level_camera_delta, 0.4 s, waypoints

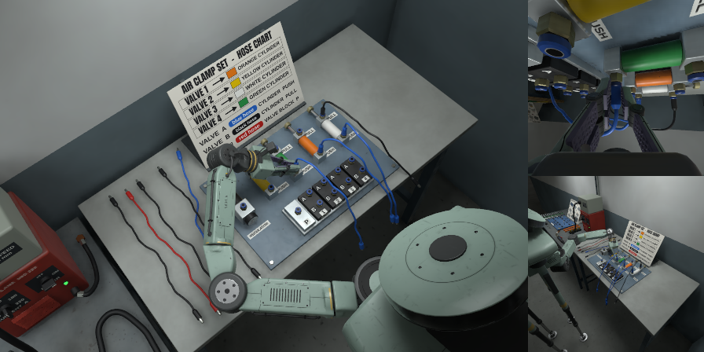R 18 1301 765, 76 61 23, -29 0 96, 13. Base. Camera 2236, -4 87 49, 100 5 0

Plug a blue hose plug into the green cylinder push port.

R500499500500500500514 B500500500
